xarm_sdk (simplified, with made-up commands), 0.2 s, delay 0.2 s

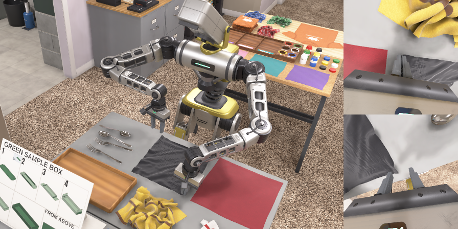R 285 -125 877, 0 0 -100, -16 -99 0, 44. L 536 165 840, 0 -11 -99, -1 -99 11, 2. Base. Camera 1433 566 1952, -71 -38 -59, -50 86 5
right.set_servo_cartesian([284.5, -125.3, 876.6, -180.0, 0.0, -9.4])
right.set_gripper_position(339)
left.set_servo_cartesian([535.7, 164.7, 840.4, 173.4, -0.2, -0.6])
left.set_gripper_position(13)
base.move(0.0, 0.0, 0.0)

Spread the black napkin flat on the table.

right.set_servo_cartesian([311.1, -119.7, 879.7, -180.0, 0.1, -25.4])
right.set_gripper_position(463)
left.set_servo_cartesian([535.8, 165.3, 840.3, 170.6, 0.2, -0.6])
left.set_gripper_position(0)
base.move(-0.2, 0.0, 0.0)
